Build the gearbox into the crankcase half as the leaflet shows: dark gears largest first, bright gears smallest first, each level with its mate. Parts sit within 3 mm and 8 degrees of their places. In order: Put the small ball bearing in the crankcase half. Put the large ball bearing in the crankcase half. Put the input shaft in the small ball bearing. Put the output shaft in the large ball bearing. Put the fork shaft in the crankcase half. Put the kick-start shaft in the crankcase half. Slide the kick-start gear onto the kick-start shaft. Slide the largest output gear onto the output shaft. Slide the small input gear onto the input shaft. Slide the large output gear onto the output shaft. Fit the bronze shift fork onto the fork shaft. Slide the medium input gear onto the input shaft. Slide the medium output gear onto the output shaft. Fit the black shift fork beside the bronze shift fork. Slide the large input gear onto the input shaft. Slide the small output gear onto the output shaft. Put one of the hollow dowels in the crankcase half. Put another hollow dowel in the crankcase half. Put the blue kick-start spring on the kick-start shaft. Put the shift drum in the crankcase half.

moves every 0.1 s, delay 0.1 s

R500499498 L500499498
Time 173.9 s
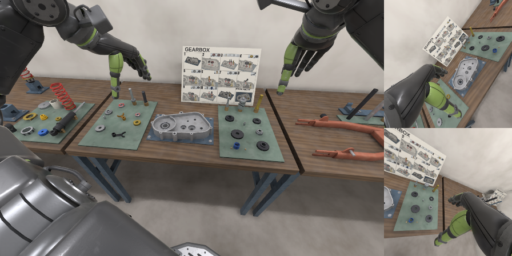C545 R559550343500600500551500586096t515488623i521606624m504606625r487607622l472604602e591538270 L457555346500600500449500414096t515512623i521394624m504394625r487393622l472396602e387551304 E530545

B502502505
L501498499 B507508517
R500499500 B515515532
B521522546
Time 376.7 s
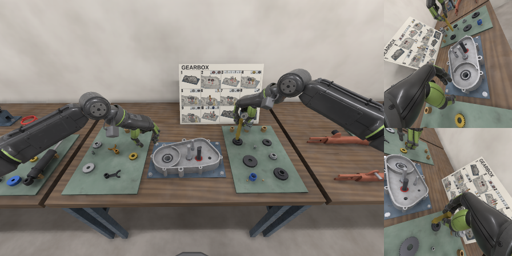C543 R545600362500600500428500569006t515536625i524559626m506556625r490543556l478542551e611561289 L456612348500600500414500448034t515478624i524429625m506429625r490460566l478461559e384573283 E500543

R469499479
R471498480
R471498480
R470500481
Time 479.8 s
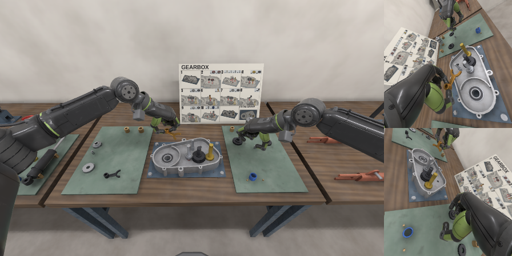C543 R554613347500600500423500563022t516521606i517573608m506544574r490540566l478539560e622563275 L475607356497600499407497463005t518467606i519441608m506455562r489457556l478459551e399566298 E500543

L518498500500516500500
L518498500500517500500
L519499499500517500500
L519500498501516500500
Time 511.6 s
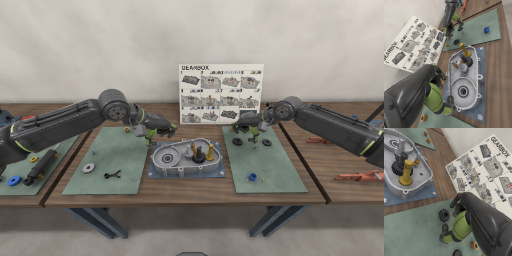C543 R553622364502600498433503574030t516516607i516578608m506544574r490540566l478539560e613567287 L470608344499600499421499438028t516483607i516424607m506456574r490459566l478461560e388565289 E500543

R498510513500504499500 L468499497500502500500
R500512510 L475500498500502500500
R501514508501501500500 L482501499
R500516505 L488500500501500500500
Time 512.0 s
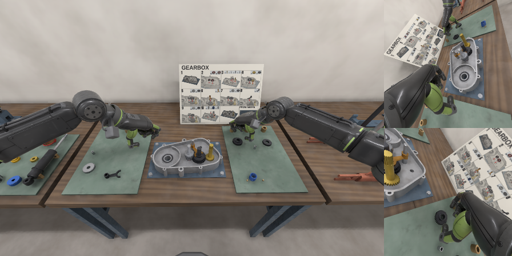C543 R553627371503600496437504577030t516516607i516578608m506544574r490540566l478539560e608569291 L456608344500600500419500441028t516483607i516424607m506456574r490459566l478461560e380565280 E500543

R500514502 L494499500
R500510501 L498499499500500500500
R500507500
R500504500
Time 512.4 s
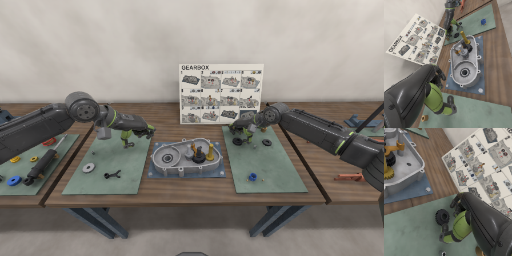C543 R553633373502600497437504578030t516516607i516578608m506544574r490540566l478539560e606572292 L452608344500600500419500441028t516483607i516424607m506456574r490459566l478461560e379565277 E500543

R500501499
L500499499
hold
hold
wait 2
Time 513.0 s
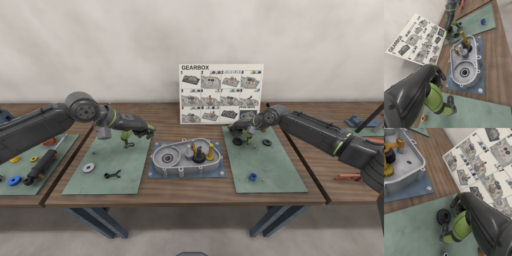C543 R553635373502600497437504578030t516516607i516578608m506544574r490540566l478539560e606573292 L452608344500600500419500441028t516483607i516424607m506456574r490459566l478461560e379565277 E500543

L501499499
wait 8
R499501498
R498504497
R498507497
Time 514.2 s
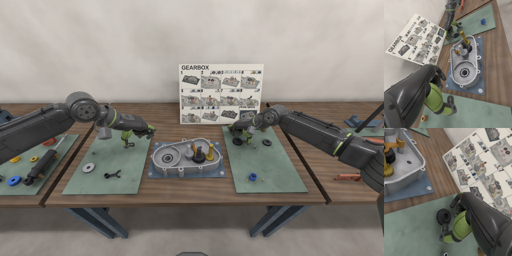C543 R553635373502600497437503578030t516516607i516578608m506544574r490540566l478539560e606573292 L452608344500600500419500441028t516483607i516424607m506456574r490459566l478461560e379565277 E500543

R499508498
R500507499
R501505500
R501503500
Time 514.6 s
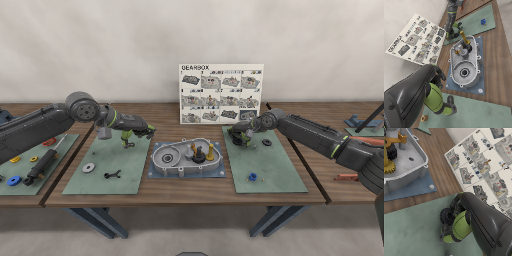C543 R552639372502600497437504578030t516516607i516578608m506544574r490540566l478539560e606575292 L452608344500600500419500441028t516483607i516424607m506456574r490459566l478461560e379565277 E500543

R501503499
hold
hold
Rt500506499i500496501
hold
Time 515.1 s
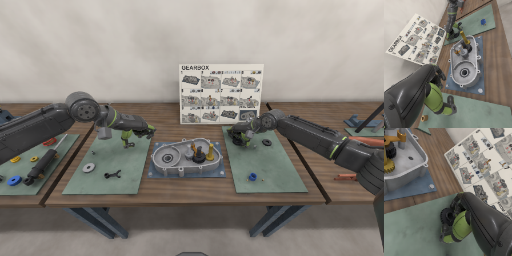C543 R552639373502600498437503578029t516516607i516577607m506544574r490540566l478539560e605575292 L452608344500600500419500441028t516483607i516424607m506456574r490459566l478461560e379565278 E500543

Rt500501500i500496501
Rt500498500i500498501
Rt500500499i500498500r500500499l501500499
Rt500504499i500497499m500500497r500500497l501500497
hold
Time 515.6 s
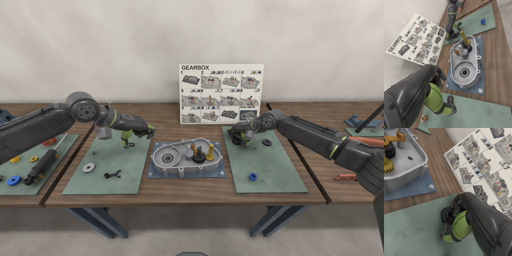C543 R552639373502600498437503578025t516519606i516574607m506544574r490540566l479539559e605575292 L452608344500600500419500441028t516483607i516424607m506456574r490459566l478461560e379565278 E500543

Ri500497500m500500497r500500497l501500497
Rm500500497r500500497l500500497
Rm500500497
Rt500503499i500496500m500500497r500500497l500500498
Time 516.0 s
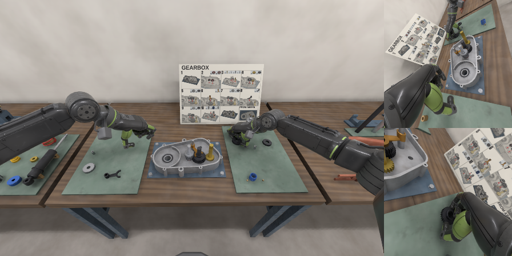C543 R552639373502600498437503578023t516521606i517574606m506544569r490540562l479539555e605575292 L452608344500600500419500441028t516483607i516424607m506456574r490459566l478461560e379565278 E500543

Rm500500497l500501498
R501499497m500500497r500501498
R501496497
R501494498
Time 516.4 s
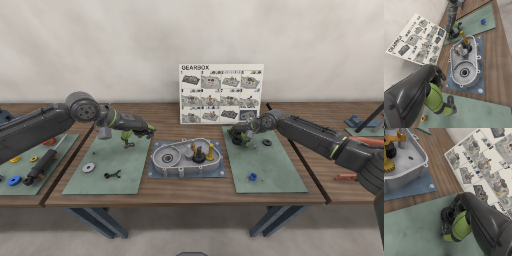C543 R552639372502600498437503578023t516521606i517573607m506544565r490541559l479540553e605575292 L452608344500600500419500441028t516483607i516424607m506456574r490459566l478461560e379565278 E500543

R500491499m500501499r500501499l500501499
R499489500e501493502
R499490500
R500493499 L500499499
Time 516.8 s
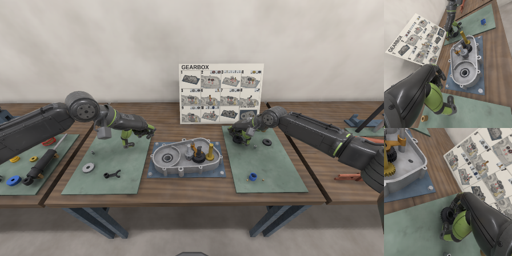C543 R552636372502600497437503578023t516521606i516573607m506545564r490542558l478541552e606573292 L452608344500600500419500441028t516483607i516424607m506456574r490459566l478461560e379565277 E500543

R500496499
hold
hold
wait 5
R499493499500501500500
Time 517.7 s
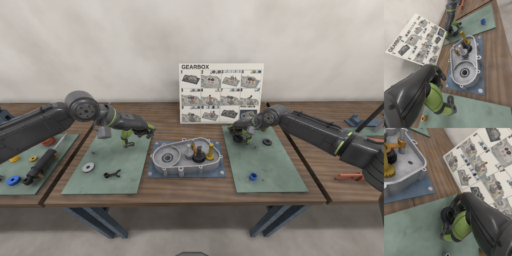C543 R552634372502600497437504578023t516521606i516573607m506545564r490542558l478541552e606572292 L452607344500600500419500441028t516483607i516424607m506456574r490459566l478461560e379565278 E500543

R497486498500503500500
R495477497500504500500
R493471495500504500500
R492471494500505500500
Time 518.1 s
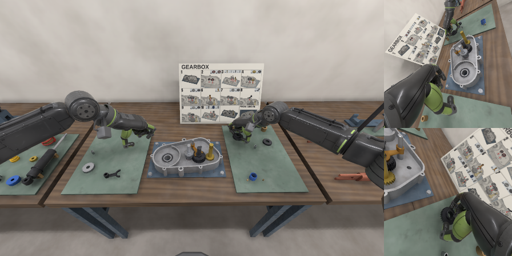C543 R551629371502600497440504580023t516521606i516573607m506545564r490542558l478541552e607570292 L452607344500600500419500441028t516483607i516424607m506456574r490459566l478461560e379565277 E500543

R490474493500506500500
R485479491500507500500
R479483488500507500500
R476485486500507500500e495491506
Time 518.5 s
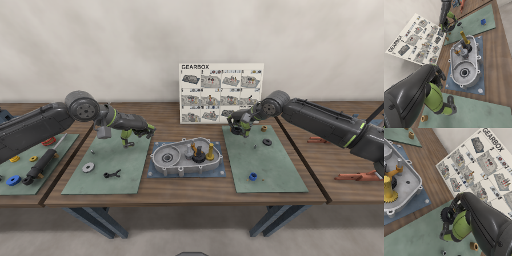C543 R546618369502600497447503585023t516521606i516573607m506545564r490542558l478541552e608565292 L452607344500600500419500441028t516483607i516424607m506456574r490459566l478461560e379565278 E500543

R475484485500508500500
R476484485500508500500
R477485485500508500500
R476485486500508500500
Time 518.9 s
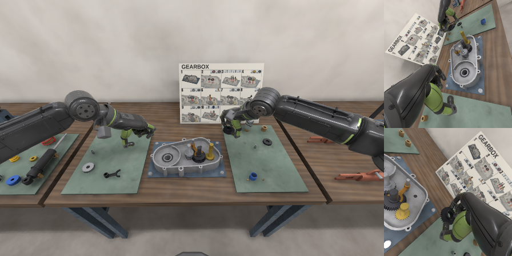C543 R535612362502600497458503591023t516521606i516573607m506545564r490542558l478541552e606562295 L452607344500600500419500441028t516483607i516424607m506456574r490459566l478461560e379565278 E500543

R474486487499508500500
R475491486500507500500
R475495485501506500500
R475498482501506500500
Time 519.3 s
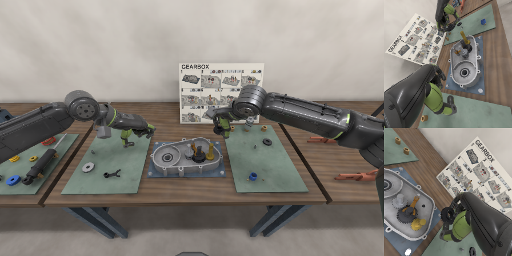C543 R524607357501600497469503595023t516521606i516573607m506545564r490542558l478541552e600560299 L452607344500600500419500441028t516483607i516424607m506456574r490459566l478461560e379565278 E500543

R475500480500507500500e482498512
R475501481500507500500 Le500497501
R475501482501506500500
R479504486501505500500
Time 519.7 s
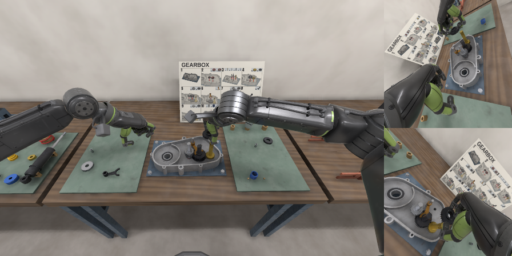C543 R515606348501600497479503598023t516521606i516573607m506545564r490542558l478541552e594558303 L454607343500600500419500442028t516483607i516424607m506456574r490459566l478461560e381564278 E500543

R487513489500503500500t501503500i501495498r500501499
R494513495500502500500
R499513498
R501511499
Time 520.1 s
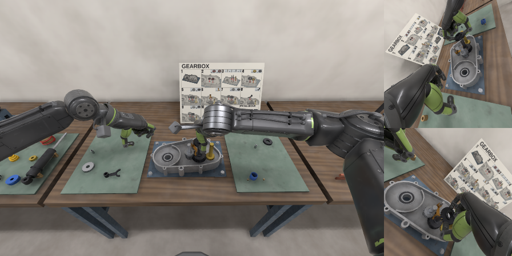C543 R506611344501600498484502599023t517520607i517573607m506545564r490542557l478541552e586560307 L452607344500600500419500441028t516483607i516424607m506456574r490459566l478461560e379563278 E500543

R501507499
R501503500
hold
hold
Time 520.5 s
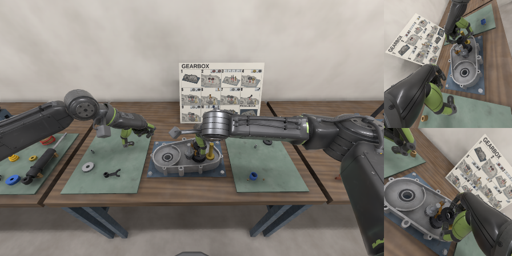C543 R506615345501600498485502599023t517520607i517573607m506545564r490542557l478541552e586563307 L452607344500600500419500441028t516483607i516424607m506456574r490459566l478461560e379563278 E500543

hold
hold
hold
hold
R502498499
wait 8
R501500499
R501501500500500499500
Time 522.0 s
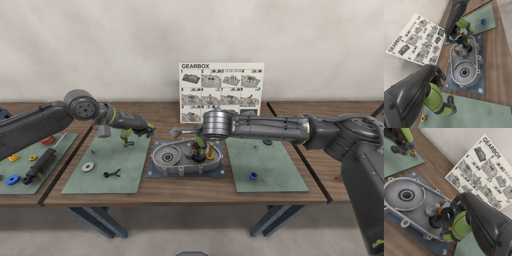C543 R507614345501600498485502599023t517520607i517573607m506545564r490542557l478541552e586563307 L452607344500600500419500441028t516483607i516424607m506456574r490459566l478461560e379563278 E500543

R502501500
R501500499
hold
hold
